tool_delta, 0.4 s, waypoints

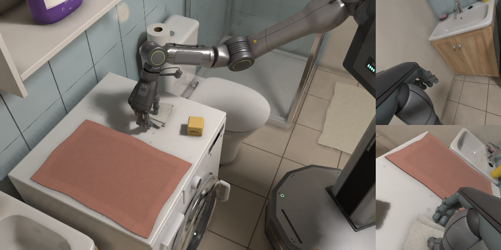R -123 957 891, 9 98 18, -46 20 -86, 35, tips 18 29 148, 28 82 149, 7 82 149, -12 47 76, -25 47 70. L 235 827 143, 0 100 0, 95 0 33, 114, tips 18 13 147, 25 -124 148, 5 -124 149, -15 -125 145, -33 -123 122. Camera 992, 1 75 67, 100 -1 0

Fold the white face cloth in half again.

R501505500479500500499t500500500i500500500m500500500r499500501l500500501 L500500500500500500500
